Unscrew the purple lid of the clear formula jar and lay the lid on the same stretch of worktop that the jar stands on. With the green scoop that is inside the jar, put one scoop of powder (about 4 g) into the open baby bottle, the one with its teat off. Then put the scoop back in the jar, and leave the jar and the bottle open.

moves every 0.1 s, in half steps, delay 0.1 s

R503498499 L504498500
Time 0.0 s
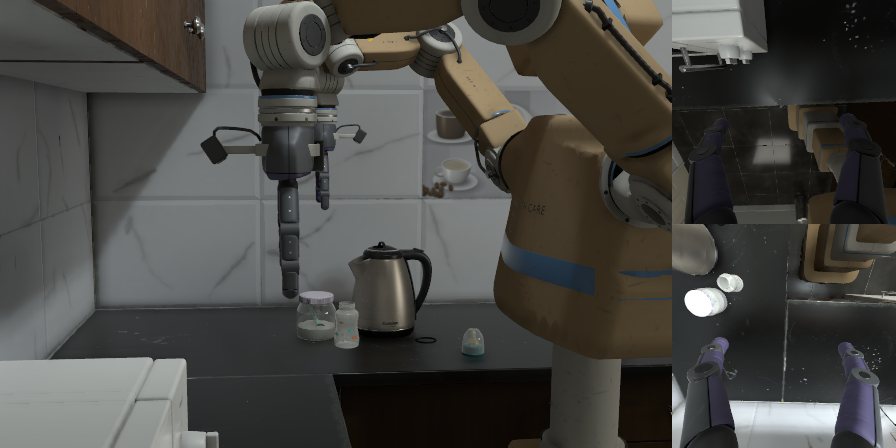C507 R491533618500600500509500400126t500426646i500574647e547459626 L486536441500600500491500600126t500575646i500426647e542465433

R503492497 L504492500
R503478497e495482496 L503480497e497482507
R503460499e495464496 L503462497e500462506
R503448499e493454495 L504450500e502450507
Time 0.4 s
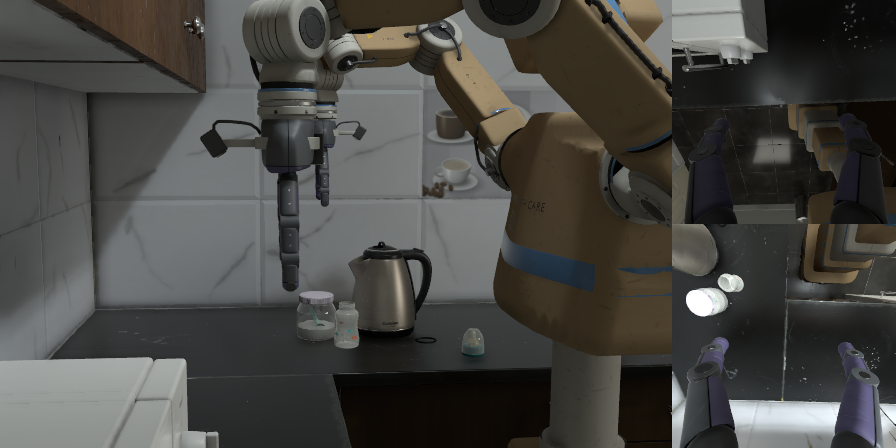C507 R490531618500600500509500400126t500426646i500574647e547457625 L486533441500600500491500600126t500575646i500426647e543463434

R505446498e494454493 L504448500e500450511
R505452498e494456493 L505454498e501454509
R503460499e492460499 L503462499e499456504
R503480499 L503480499e499474502
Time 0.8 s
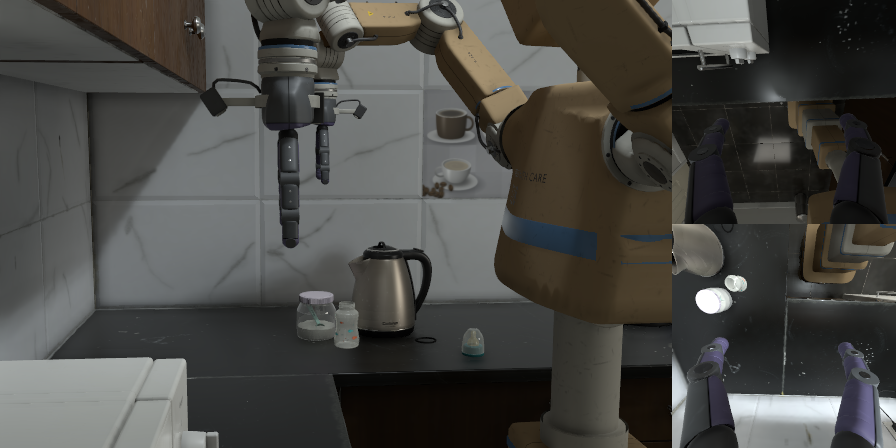C507 R491520618500600500509500400126t500426646i500574647e547447625 L486523441500600500491500600126t500575646i500426647e544452435

hold
hold
hold
hold
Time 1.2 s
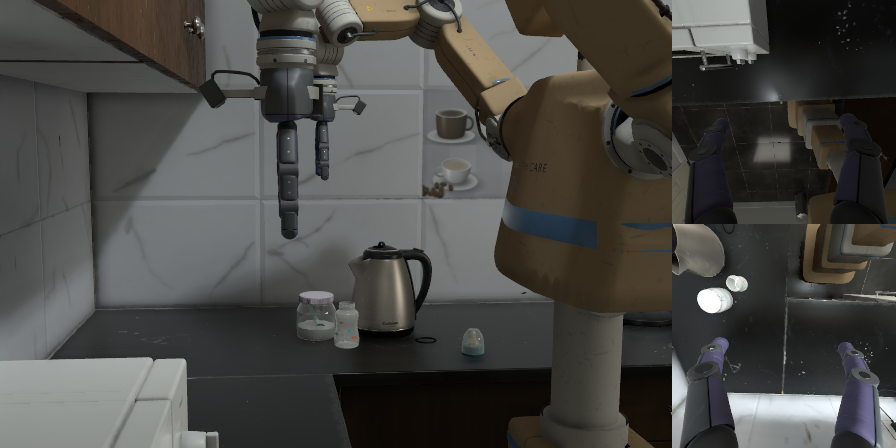C507 R490519618500600500509500400126t500426646i500574647e546445626 L486521441500600500491500600126t500575646i500426647e544448435

L505498498
R503496499 L505498498
R499494508500496504500
R497494520501490509500
R493492536500482511500
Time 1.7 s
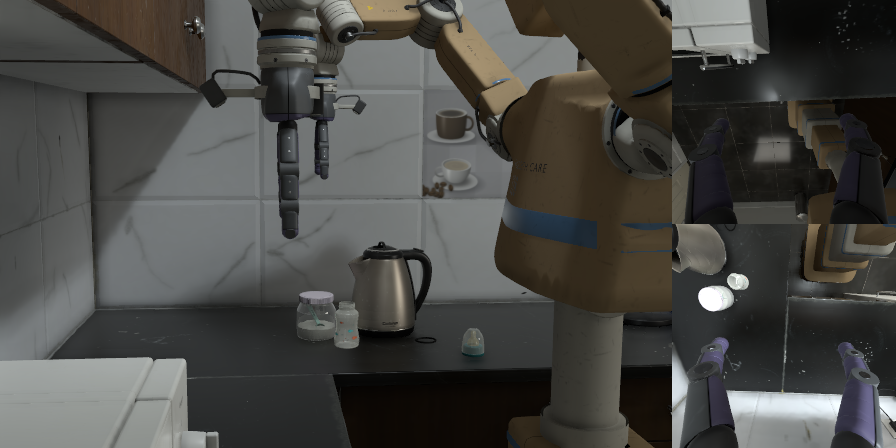C507 R490519619498600500511500401126t500426646i500574647e547445626 L486521441500600500491500600126t500575646i500426647e544448435

R490492550502476516500
R487492561505472519500
R486494574507466522500e527520542
R487496585510462523500e529526548
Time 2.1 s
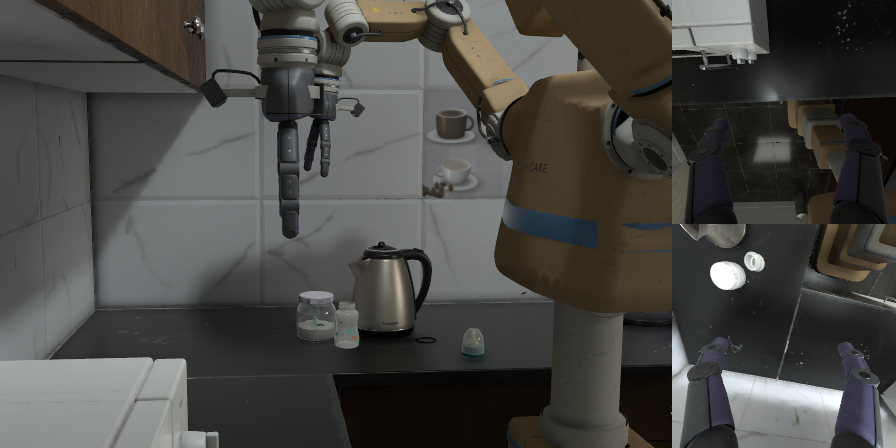C507 R487518631487599501529504404126t500426646i500574647e552446632 L486521441500600500491500600126t500575646i500426647e544448435

R487500594513458527500e534530550
R490506599520454527500e539536554
R493514602524450526500e539544554
R494522605531448525500e539552556
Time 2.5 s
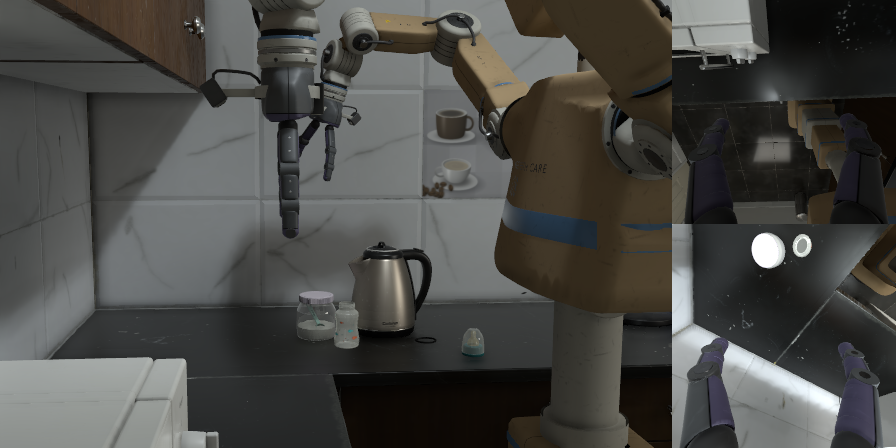C507 R483519651469595503555521419126t500426646i500574647e560452643 L486521442500600500491500600126t500575646i500426647e544448435

R495534603536446524500e537562553
R495546597540446520500e532570551
R495558586543446517500e525578546
R492564572546446514500e519580539
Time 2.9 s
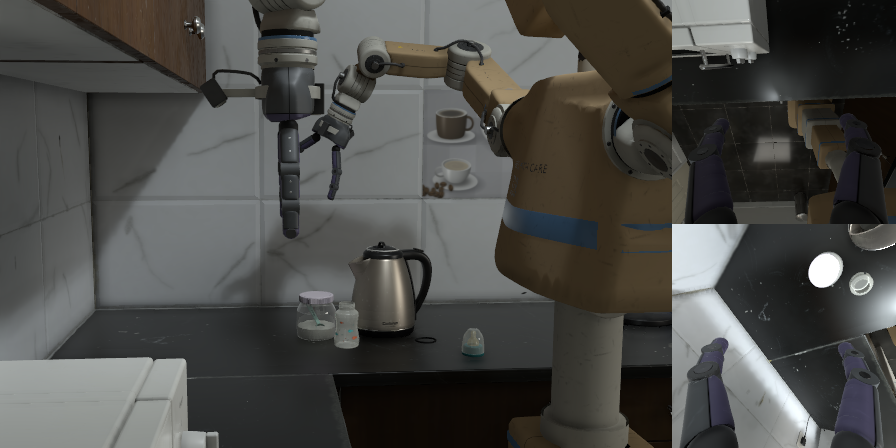C507 R481528673453588510576546454126t500426646i500574647e568465654 L486521442500600500491500600126t500575646i500426647e544448435

R487574557550444509500e510586534
R482576540550446504500e501588526
R475578525551446500500e493588519
R470580510552446499500e482588512
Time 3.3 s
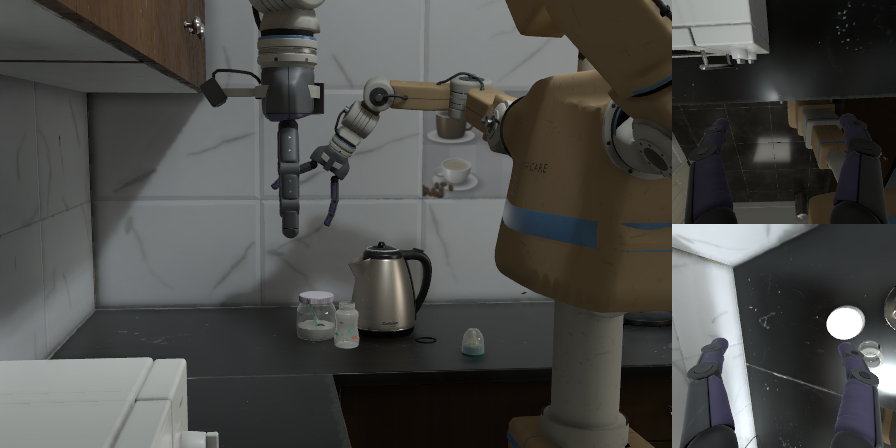C507 R477544684443581517582557505126t500426646i500574647e571482661 L486521441500600500491500600126t500575646i500426647e544448435

R466574493553448497500e478582507
R462570481552450494500e472582500
R460562470550452493500e468576494
R458552465546454492500e466566489
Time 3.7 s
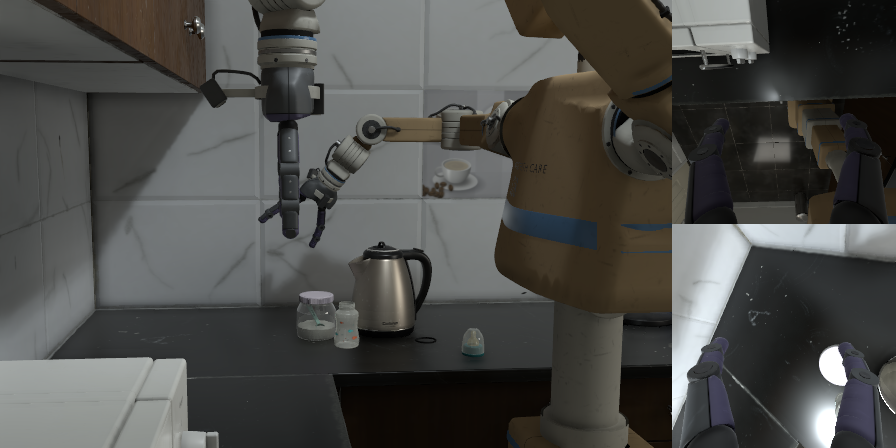C507 R469560683439576523573543554126t500426646i500574647e567499663 L486521441500600500491500600126t500575646i500426647e544449435

R458542458544458491500e463556486
R459534456540462492500e462548483
R463524456534466494500
R470518461530472494500
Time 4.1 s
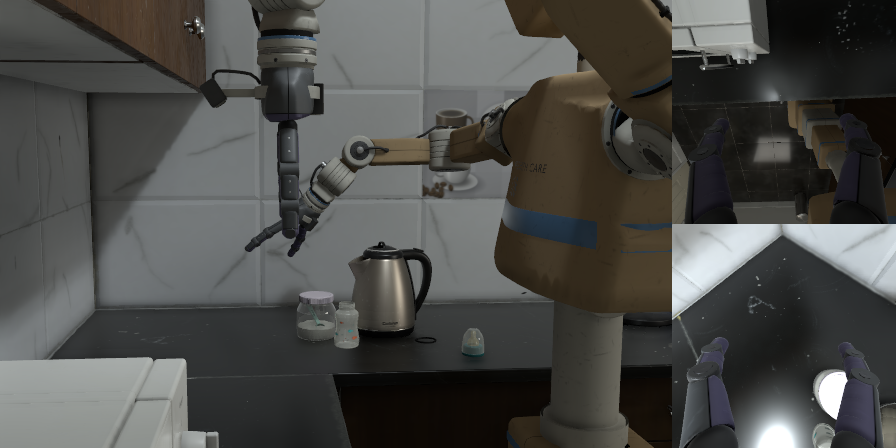C507 R459569675437573526554518582126t500426646i500574647e560510660 L486521441500600500491500600126t500575646i500426647e544448435

R476510467526478495500
R482508474519482495500
R490502481511488498500
R496500488506494500500
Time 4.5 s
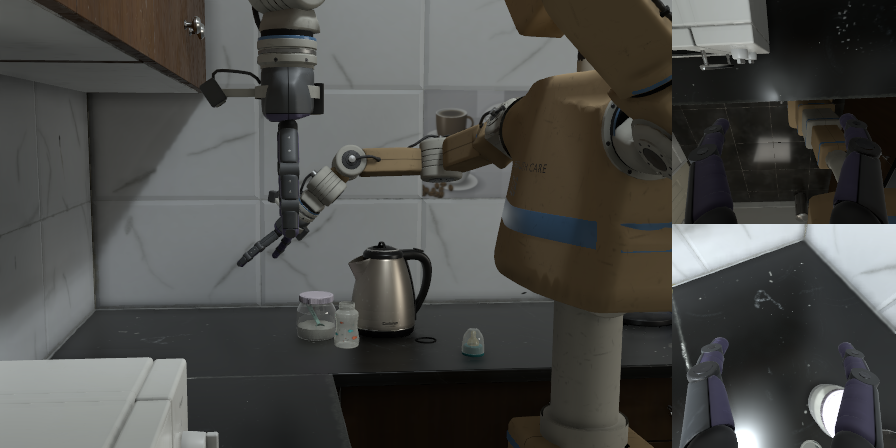C507 R454572669436571528541502591126t500426646i500574647e555515657 L486521441500600500491500600126t500575646i500426647e544448435

hold
hold
R504496500500500500500
hold
R509496499500504500500t500511500i500489500 L503512510505490498500
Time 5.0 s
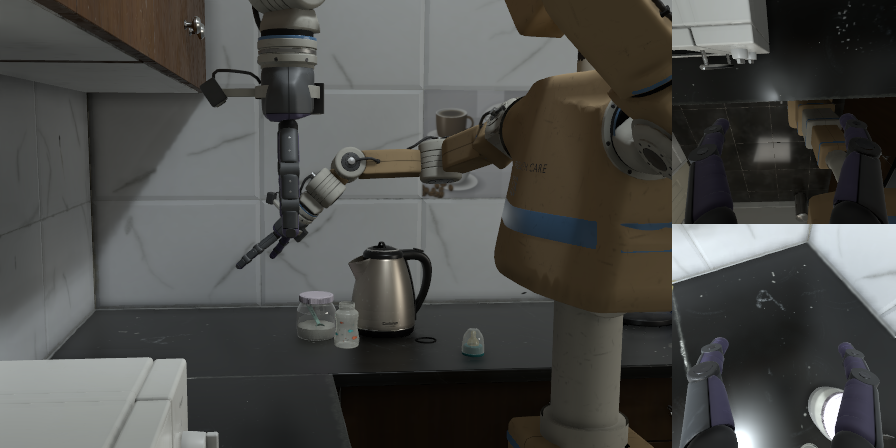C507 R454572669435571528540500592126t500426646i500574647e555516657 L486521441500600500491500600126t500575646i500426647e544448435

R520500499500514500500t500512500i500488500 L499540536517468489500
R529506498500520500500t500511500i500489500 L497560557526452482500
R533508498500524500500t500504501i500492502 L500564562528446477500
R535508498500524500500t500498500i500498500 L502560561527446474500
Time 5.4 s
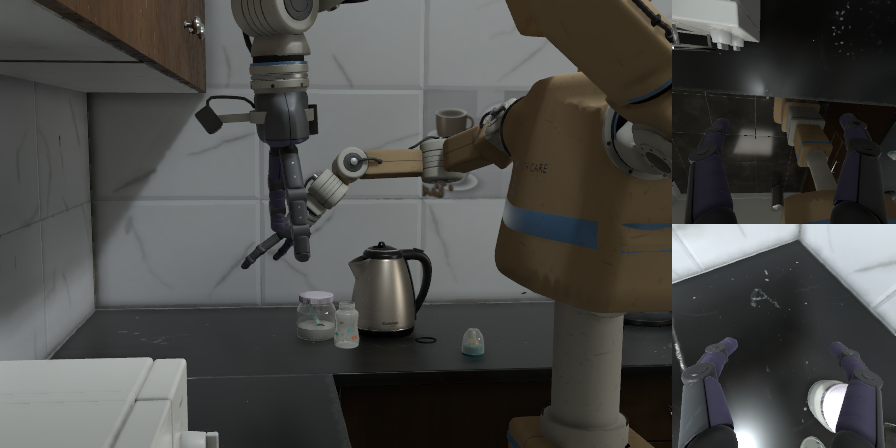C507 R457573669438571533547500588108t500437646i500562647e555516657 L486529449506599510471492595126t500575646i500426647e539455434

R534506500500524500500t500499499 L507554559526446471500
R534508500499524497500t500501499 L509548555524446471500
R534508500498526499500t500508501i500489501 L509546555523446468500
R532508500500526500500t500521502i500469500 L510544551522448466500e476560495
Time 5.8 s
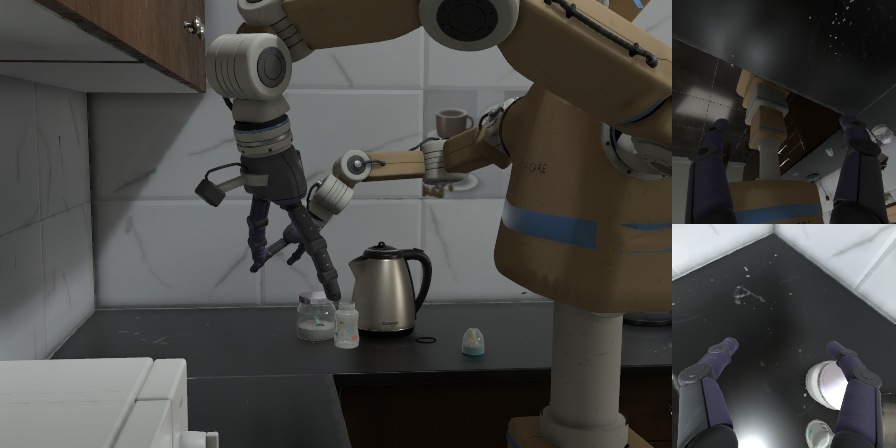C507 R463575670444571543562500579105t500438646i500559647e556516657 L486540462518593533434486574126t500575646i500426647e531468431

R532508500501524498500t500500499i500502499 L511540549521450461500
R532506500501524498500 L512536547520452460500
R534506500500524500500t500489498 L510534547518452458500e483564500
R534508500500524500500 L511532545517452457500e489564496
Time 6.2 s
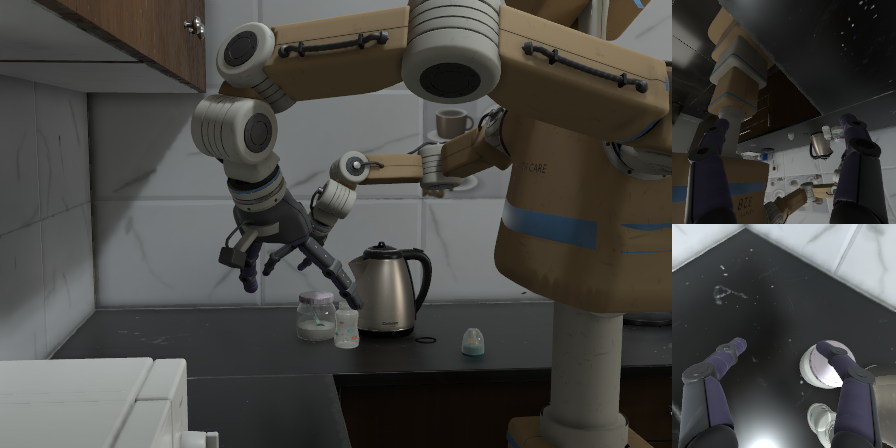C507 R470578670453571552574500567091t500444646i500552648e554519656 L488549474526581553410500544126t500575646i500426647e527481430

R534508500501524498500 L512528541515454454500e491562495
R530506501501524498500 L512524537515458456500e495560496
R527506497499522497500i500501500e473514481 L509520531511464459500e494552504
R521506495498518499500e466482489 L508518529510468463500e495548507
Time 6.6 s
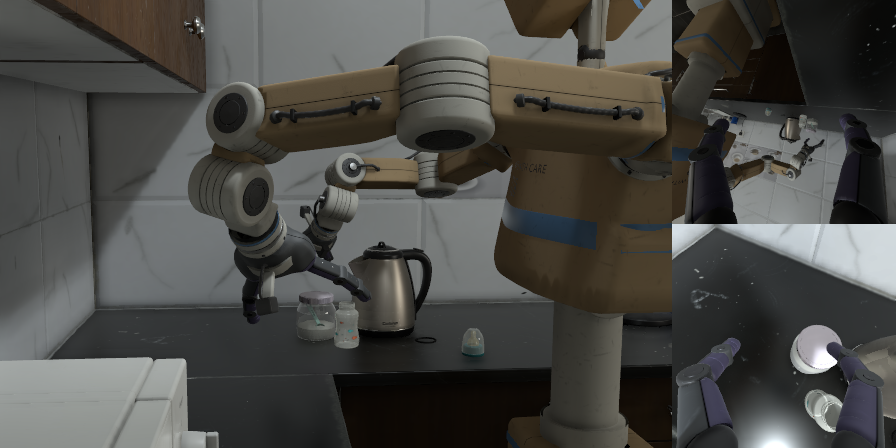C507 R476580671462571559585500553103t500440646i500559647e551523654 L489555483530565570405527515126t500575646i500426647e525493428

R523506496500518500500e459450495 L507516526510470463500e499544502
R527504502501520498500e455438494 L508516524510470463500
R528502504501518498500e462444492 L507512520509474465500
R522500504501512498500e475466493 L506508513507482477500
